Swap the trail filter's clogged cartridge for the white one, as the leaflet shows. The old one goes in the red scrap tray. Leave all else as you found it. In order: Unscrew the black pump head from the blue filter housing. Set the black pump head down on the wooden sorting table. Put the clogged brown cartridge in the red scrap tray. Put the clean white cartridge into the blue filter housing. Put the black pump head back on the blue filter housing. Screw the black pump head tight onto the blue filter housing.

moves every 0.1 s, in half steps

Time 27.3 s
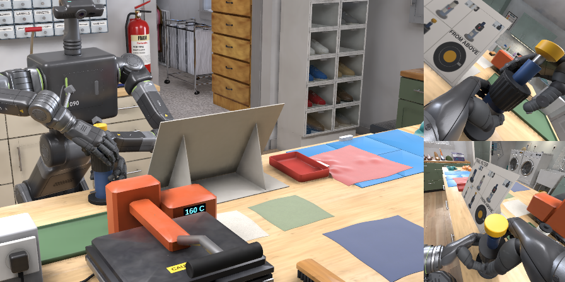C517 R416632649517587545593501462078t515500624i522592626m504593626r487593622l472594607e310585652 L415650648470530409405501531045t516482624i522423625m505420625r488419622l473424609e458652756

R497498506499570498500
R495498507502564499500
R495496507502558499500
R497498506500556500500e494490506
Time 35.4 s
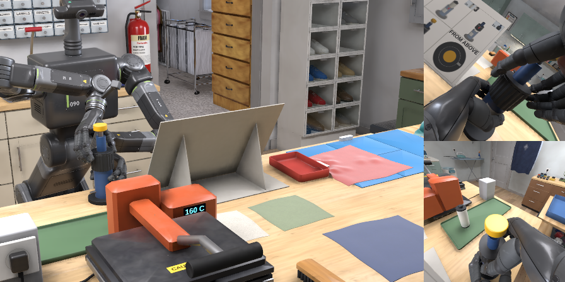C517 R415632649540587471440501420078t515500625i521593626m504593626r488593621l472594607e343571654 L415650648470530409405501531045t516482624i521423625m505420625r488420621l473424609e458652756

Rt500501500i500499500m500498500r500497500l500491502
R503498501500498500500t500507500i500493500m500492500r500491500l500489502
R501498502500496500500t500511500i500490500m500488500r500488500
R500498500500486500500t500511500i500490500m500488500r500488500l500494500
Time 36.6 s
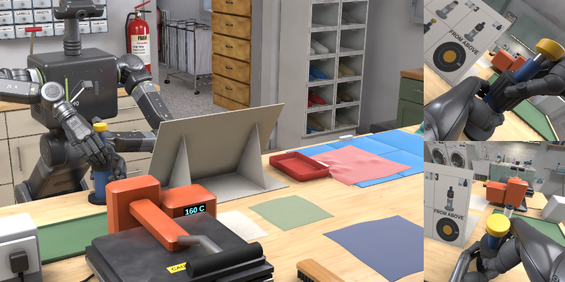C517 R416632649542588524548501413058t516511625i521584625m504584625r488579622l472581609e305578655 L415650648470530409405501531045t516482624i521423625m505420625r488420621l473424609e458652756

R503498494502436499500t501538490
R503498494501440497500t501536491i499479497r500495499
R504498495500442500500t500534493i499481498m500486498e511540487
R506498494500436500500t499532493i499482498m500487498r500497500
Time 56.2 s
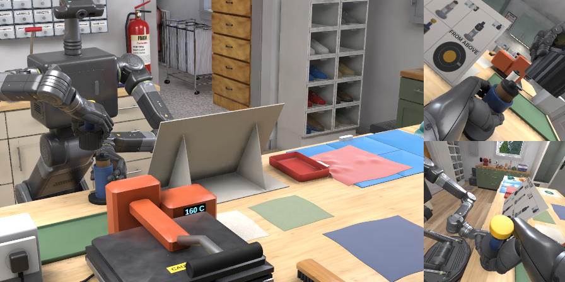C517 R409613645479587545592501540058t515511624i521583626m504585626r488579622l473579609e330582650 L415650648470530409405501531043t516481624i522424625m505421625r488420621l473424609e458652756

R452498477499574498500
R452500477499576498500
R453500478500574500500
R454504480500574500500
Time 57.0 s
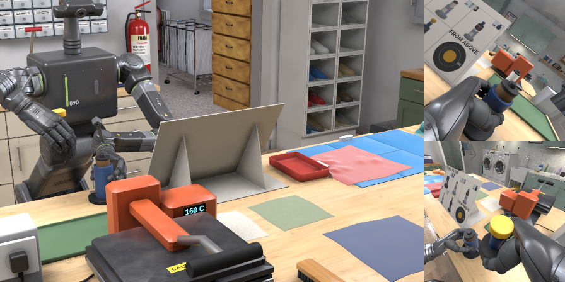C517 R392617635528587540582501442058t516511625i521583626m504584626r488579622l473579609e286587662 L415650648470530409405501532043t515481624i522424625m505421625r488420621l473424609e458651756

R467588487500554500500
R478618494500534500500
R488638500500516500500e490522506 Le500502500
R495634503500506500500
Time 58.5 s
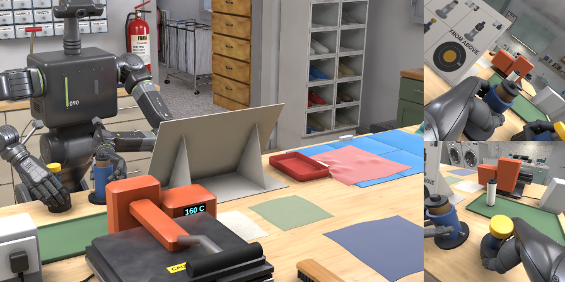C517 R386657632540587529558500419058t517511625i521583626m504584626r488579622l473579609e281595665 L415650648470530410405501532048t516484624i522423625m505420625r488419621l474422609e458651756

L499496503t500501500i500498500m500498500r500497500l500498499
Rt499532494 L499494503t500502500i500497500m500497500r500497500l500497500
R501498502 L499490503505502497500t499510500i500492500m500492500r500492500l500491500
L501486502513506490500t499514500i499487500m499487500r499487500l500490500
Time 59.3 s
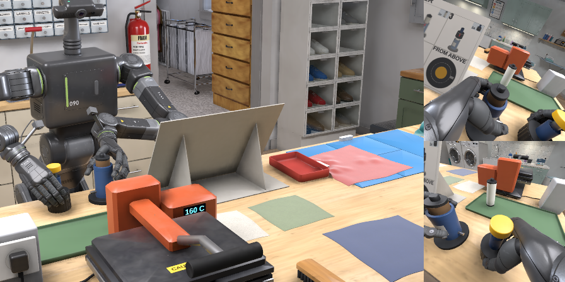C517 R386657631540587529558501418058t516511625i521583626m504584625r488579622l473579609e281595665 L415645648468558425411508545084t515503624i521404625m504402625r487401622l473405607e463641750

Re500496500 L500468500547524466500m500502500r500503500l499497499e519412448
L499468498549524465500e502412448
L499468498549524465500e492410449
L499470498549524465500e483414450
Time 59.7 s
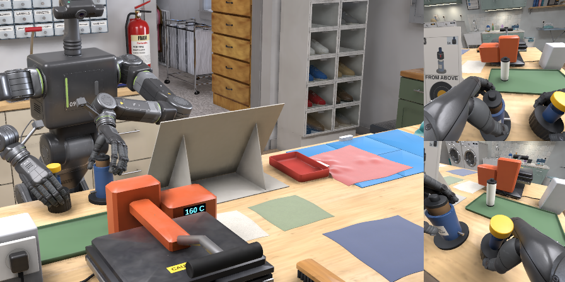C517 R386657631540587529558500418058t516511625i521583626m503584625r488579622l473579609e281594665 L415641648475585454422511562084t515503624i521404625m504404625r487403622l472403606e465624740

L497470499546522464500e475412452
L497472499546524464500e470394452
L497472499546522467500e467382459
L498474501542520469500e461386465
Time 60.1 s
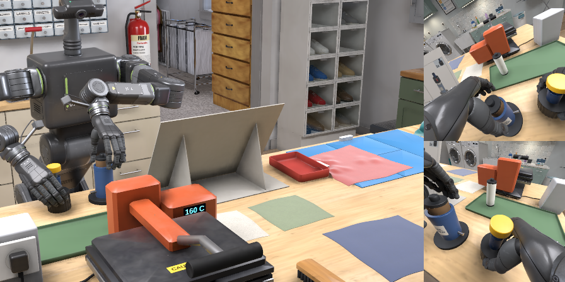C517 R386657631540587529558500418058t516511625i521583626m503584625r488579622l473579609e281594665 L415637649492599486435505575084t515503624i521404625m504404625r487403622l472403606e461605732

L498478501533516477500e463416475
L499486503521510484500e470448485
L501492502509504492500e481476490
L502496503503502498500
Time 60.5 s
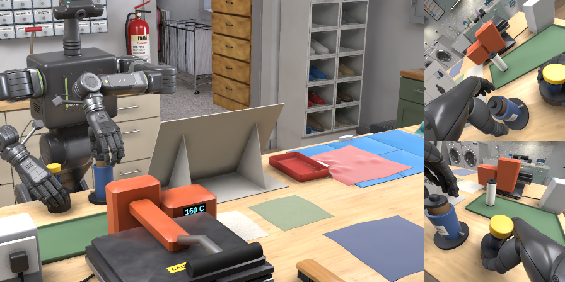C517 R386657631540587529558500419058t516511625i521583626m503584625r488579622l473579609e281594665 L415635649502600499440501580084t515503624i521404625m504404625r487403622l472403606e455592728

hold
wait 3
Lt500496500i500502500m500503500r500503500l500502501
L499498503t500490500i500508500m500508500r500508500l500507503
Lt500487500i500512500m500512500r500512500l500511503
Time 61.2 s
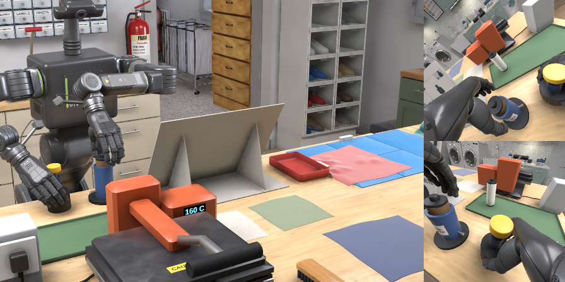C517 R386657631540587529558500419058t516511625i521583626m503584625r488579622l473579609e281594665 L415635649501600500440501580080t515501624i521405625m504405625r487405622l472404606e455592728

Rt499534493i499482498r501496499 Lt500487500i500511500m500512500r500512500l500511502
Lt500488500i500511500m500512500r500512500l500511501
Lt500489500i500512500m500512500r500512500l500511500
Lt500490500i500512500m500512500r500512500l500512500
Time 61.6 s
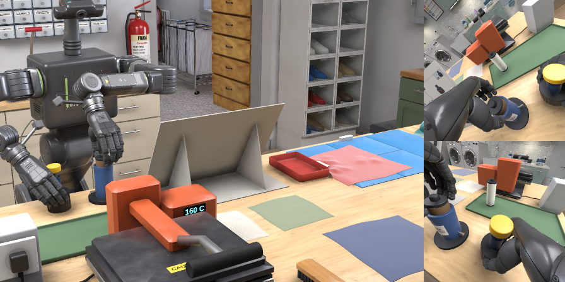C517 R386657631540587529558501418058t515511625i521583626m503584625r488579621l473579609e281594665 L415635649501600500440501580047t515484624i521422626m504422625r487422622l472420610e455592728

Lt500491500i500512500m500511500r500511500l500511500
Lt500492500i500506500m500505500r500505500l500504500
Lt501495499i500503499m500501499r500504500l500503500
Lt502479495i500509497m500504498
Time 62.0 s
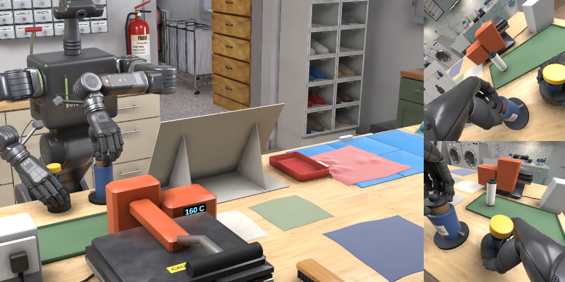C517 R386657631540587529558501418058t515511625i521583626m503584625r488579621l473579609e281594665 L415635649501600499440501580037t515480625i521428626m504428626r488432622l473429609e455592728

Lt503467488i499517494m500508496r500501500
L499496503t503465487i499520494m500510496
L499490503t503465487i499523494m501514496r500502500l500502500
L501482502t502474492i499520495m501513497r500503500l500503500
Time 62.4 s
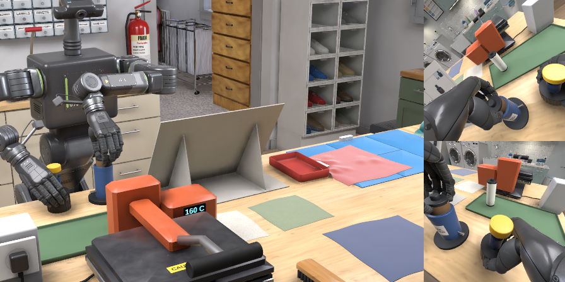C517 R386657631540587529558501418058t515511625i521583626m503584625r488579621l473579609e281594665 L415635649501600500440501580034t515476624i521427625m503427625r488433622l473431609e455592728

L501470502t502477493i499519495m501512497e492470498
L501460502t501478494i499517496e495454503
L500440504499500498500m500511497e489446501
L500428504t502475493i500518496e490442506
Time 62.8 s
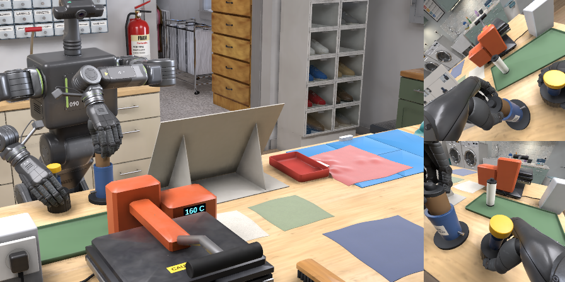C517 R386657631540587529558501418058t515511625i521583626m503584625r488579621l473579609e281594665 L415628649501600500440501580034t515478624i521428625m504428626r488436622l473433609e454585729

L500416504t502472491e486434508
L500416504e482438508
L500418504t502473492e480438509
L502426503t502474492e480444509
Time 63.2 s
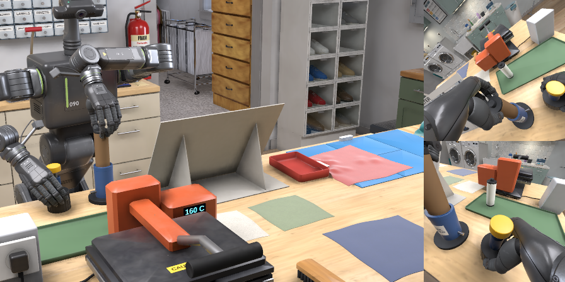C517 R386657631540587529558500419058t515511625i521583626m503584625r488579621l473579609e281594665 L415612649502600499440502580034t515477624i522429626m503428626r488436622l473433609e452573731

L502442503e483460507
Rt501534493m501487498r501497500 L501460502t502475493i498516496m501510497
L499480503t502476493
hold
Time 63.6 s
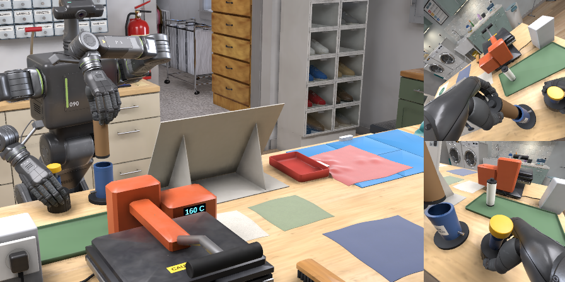C517 R386657631540587529558501419058t515511625i521583626m504584625r488579621l473579609e281594665 L415604649502600500440501580034t515478624i521429626m504428626r488436622l473433609e450567732

hold
hold
hold
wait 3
Rt501518498i499491499m500493499r501498500 L515498514
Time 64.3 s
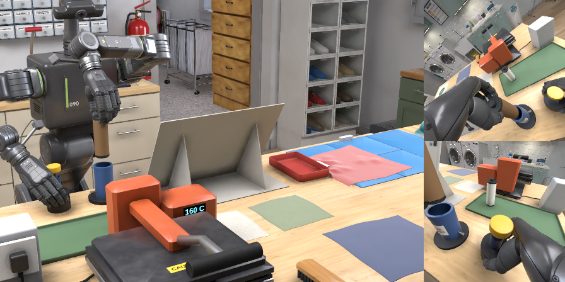C517 R386657631540587529558501418058t515511625i521583626m504584625r488579621l473579609e281594665 L415604649502600499440501580034t515478624i521429626m504428626r488436622l473433609e450567732

Rt500499500i500499500m500499500r500499500 L535498529500498500500
Ri500501500m500501500r500501500l500501500 L567500549500496500500
Rt500499500i500502500m500502500r500502500l500502500 L592500565500494500500e586500557
R502498503t500499500i500503500m500503500r500503500l500503500 L612500579500494500500e596502572
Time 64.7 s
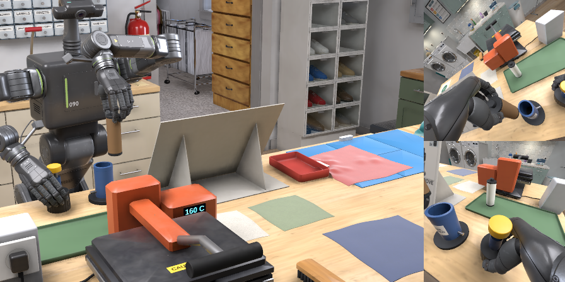C517 R386657631540587529558500419062t515508625i521584626m504585625r488580621l473580609e281594665 L424604655502600499439502579034t515478624i521429626m504428626r488436622l473433609e462568739

R502494503i500503500m500503500r500504500l500504500 L618498585501492502500t501476494e595506582
R502478503498500504500t500491499i500508500m500508500r500511500l501508500 L619498587501492502500e589512587
R501456502497500506500t500491500i500509500m500508500r500512500l501510499 L620498586502494499500e581514594
R502416503493500511500t500493500i500506500m500505500 L618498585502494499500e571510600
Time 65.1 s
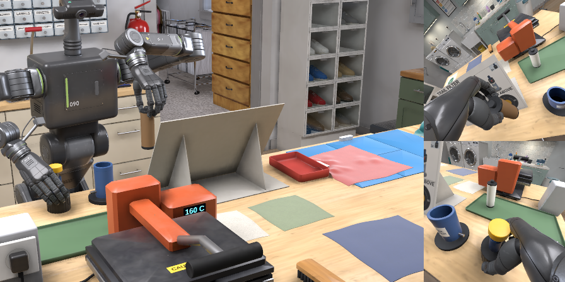C517 R387653631538588528558501418076t515502624i521592626m504593625r488590622l473590609e281593665 L450605673502600499434502576034t515478624i521429626m504428626r488436622l473433609e480569757

R502382503489500513500l499506498 L615500584500494500500
R507356500485500518500 L614500587500492500500
R518354495486500520500 L614500587500492500500t501477493i500515496
R551382473485500522500t500501500e574430465 L615500584502494499500e539522604
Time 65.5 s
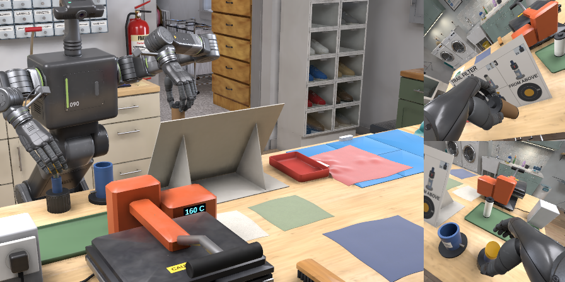C517 R387629630529594520558500418080t515499625i521594626m504595625r488594621l472595607e283587664 L472605690502600499431502572034t515478624i521429626m504428626r488436622l473433609e492574778

R585418451483500523500e613420452 L616502581502494499500t501477494e527520604
R612456434483498523500e642426451 L618504582503492501500t501475493e523524600
R622480428484500521500e656446459 L620502581501492502500t502473492i498516495m501511496e518528596
R628492425486500520500e663460471 L623502577500494500500e509526589
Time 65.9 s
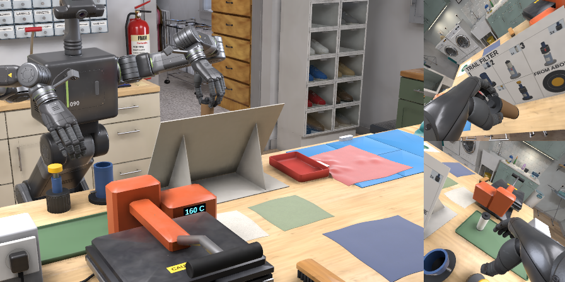C517 R406618618514598511558501418080t515500625i521594626m504595625r488594621l472595607e308574655 L495606705501600500428501569034t514478624i522429626m504428626r488436622l473433609e497579798

R626494426485500518500e670474483 L624500572499494498500e504524576
R622498428485500518500e668494496 L629506560499492498500t503472492i499517496e498522554
R611508432486500515500e663508508 L634512545500492500500t503471491e503518533
R577524454490500510500 L637518530500494500500
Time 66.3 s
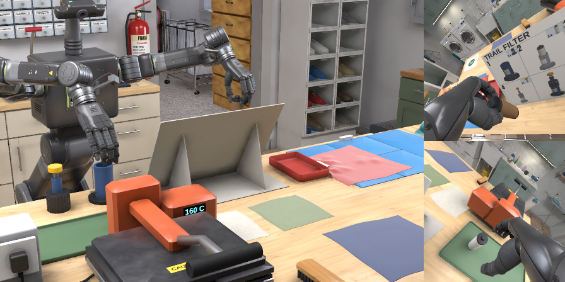C517 R430618604501600502558501419079t515500625i521594626m504595625r488594621l472595607e341571654 L521608717501600500425501566034t514478624i521429626m504429626r488436622l473433609e497583810

R536536475 L635524515502494499500
R507526489 L633526503501494497500t503473491
L629528493
L621536491499496498500t503474492i499517495
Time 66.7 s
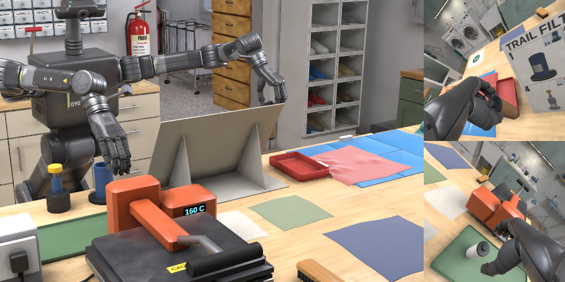C517 R435623600499600500558501419079t515500625i521594626m504595625r488594621l472595607e348574654 L549614719501600501422500563034t514478624i521429626m504428626r488436622l473433609e498586804

L608546491499496498500t502475493
L569550493t502474493
L531546494
R497498502 L502526496m501510497
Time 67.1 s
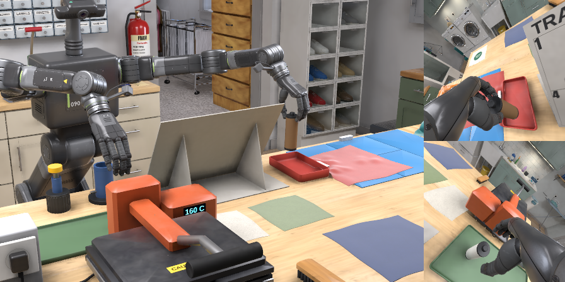C517 R435623600499600500558500419079t515500625i521594626m504595625r488594621l472595607e348574654 L565624718501600500421500562034t514478624i521429626m504429625r488436622l473433609e498589795

hold
L495496499
hold
hold
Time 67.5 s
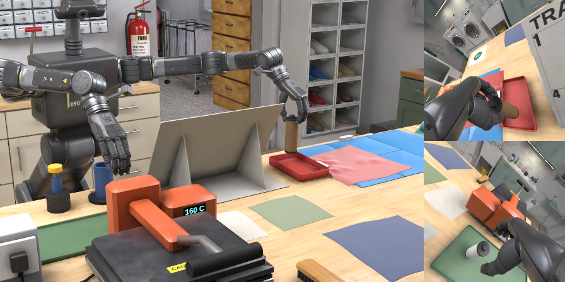C517 R435623600499600500558500419079t515500625i521594626m504595625r488594621l472595607e348574654 L564625718501600500421501562034t514478624i521429626m504429625r488436622l473433609e498590795

hold
hold
R495498499 L492494498e500492496
hold
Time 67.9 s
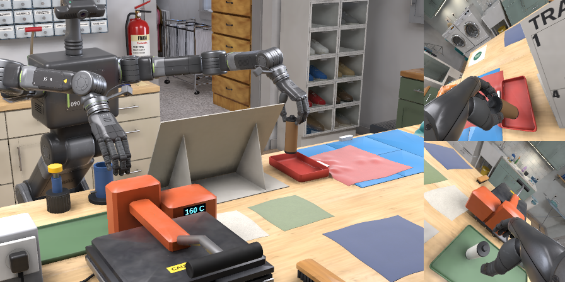C517 R435623600499600500558500419079t515500625i521594626m504595625r488594621l472595607e348574654 L564625717501600500421501562034t514478624i521429626m504429625r488436622l473433609e498590795

hold
hold
hold
R497512502 L498510497
R498526501 L499526494
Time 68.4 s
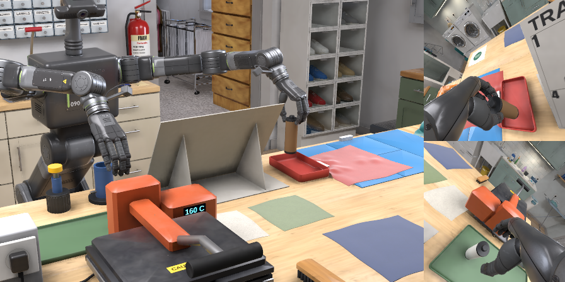C517 R435623600499600500558500419079t515500625i521594626m504595625r488594621l472595607e348574654 L564625717501600500421501562034t514478624i521429626m504429625r488436622l473433609e498589795

R499546498 L500538493
R500554496 L503538494
R497552499 L503536494
R497542502 L500530496
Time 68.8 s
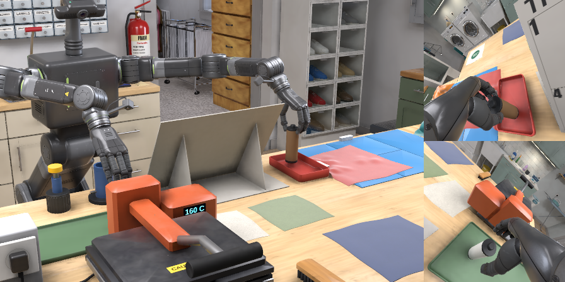C517 R435633600499600500558501419079t515500625i521594626m504595625r488594621l472595607e348579653 L565634715501600500421501562034t514478624i521429626m504429625r488436622l473433609e498593794

R498530504 L497520499
R498524504 L497512502
hold
hold
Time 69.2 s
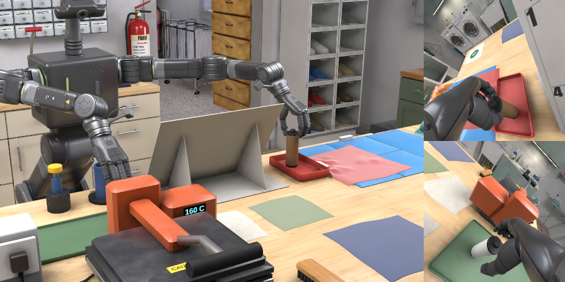C517 R435639600499600500558500419079t515500625i521594626m504595625r488594621l472595607e348581652 L565637715502600500421501562034t514478624i521429625m504429625r488436622l473433609e498594794

Lt503473492i499516496
hold
hold
L498496501500500500500
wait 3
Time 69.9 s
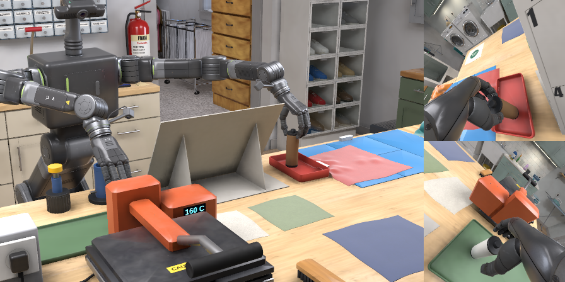C517 R435639600499600500558500419079t515500625i521594626m504595625r488594621l472595607e348581652 L565637715501600500421501562034t515478624i521429626m504429625r488436622l473433609e498594793

L497496502
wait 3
L497498499t502481496i500511498m500507498
L496502500t501494499i500503499m500502499
L496504500t500501500i500499500m500499500r500499500l500499500
Lt500501500i499499500m500498500r500498500l500498500
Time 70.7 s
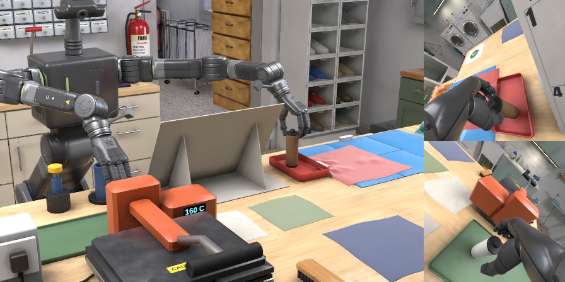C517 R435638600499600500558500419079t515500625i521594626m504595625r488594621l472595607e348581652 L565637715502600500421501562037t515480624i521428626m504428625r488435622l473433609e498595794

Lt500501500i499498500m500498500r500497500l500497500
Lt500502500i500498500m500497500r500497500l500497500
Lt500506500i500494500m500494500r500492500l500492500
Lt500512500i500490500m500490500r500485500l500485500
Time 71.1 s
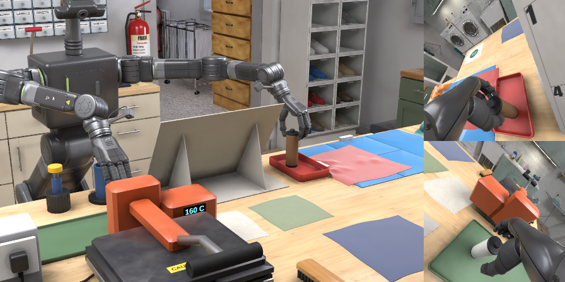C517 R435639600499600500558500419079t515500625i521594626m504595625r488594621l472595607e348581652 L565638715501600500421501562046t515484624i521423626m504423625r487429622l473427610e498595794

Lt500514500i500486500m500486500r500479500l500481499
Lt500515500i500484500m500483500r500482501l500482497
Lt500514500i501485500m500484500r500483499l500485496
Lm500490500r500488499
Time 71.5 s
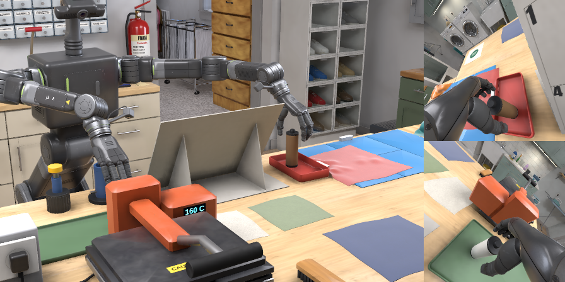C517 R435639600499600500558500419079t515500625i521594626m504595625r488594621l472595607e348581652 L565637715501600500421501562083t515502625i521404626m504403626r487406622l473404606e498595794

Lr500493499
Ll500499499
hold
L496496500
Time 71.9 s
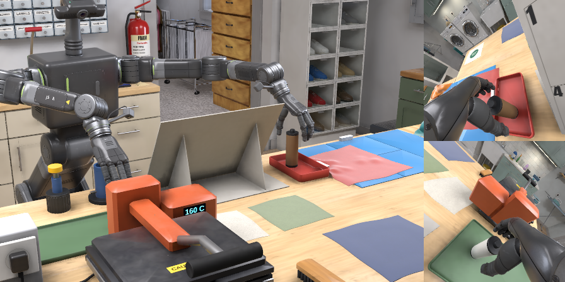C517 R435639600499600500558500419079t515500625i521594626m504595625r488594621l472595607e348581652 L565637715501600500421501562089t515505624i521402626m504401626r487401621l473404606e498595794

hold
hold
L498492501
L498478501
L496456500
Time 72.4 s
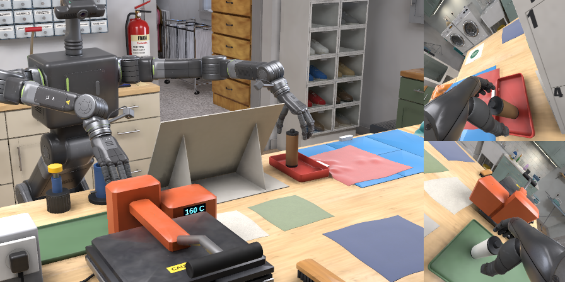C517 R435639600499600500558500419079t515500625i521594626m504595625r488594621l472595607e348581652 L565635715501600500421501562088t515505624i521402626m504401626r487401621l473405607e498594794

L487420501498500501500
L469400502497498502500
L431420507493498504500
L392458513489496509500e501490575
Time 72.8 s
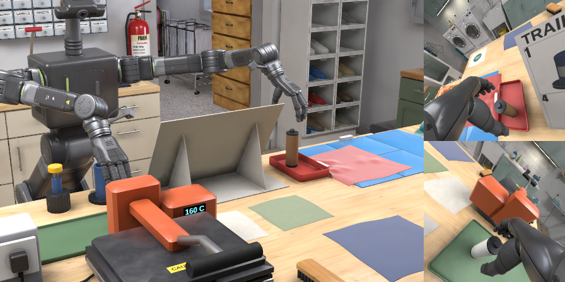C517 R435639600499600500558500419079t515500625i521594626m504595625r488594621l472595607e348581652 L556620716500600496421502561089t515505624i521402626m504401626r487401621l473405607e498589797

L368486515485496511500e499504588
L358496514485494513500e494504582
L355504509483494514500
L358502501481494515500
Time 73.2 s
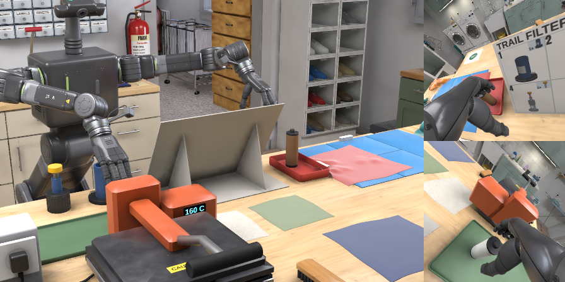C517 R435638600499600500558500419079t515500625i521594626m504595625r488594621l472595607e348580653 L530619717493599485418503557089t515505624i521402626m504401626r487401621l473405607e497590814

L357512492478494517500
R497500499 L358512482473494518500
L360518472471494519500
L362520464470494520500
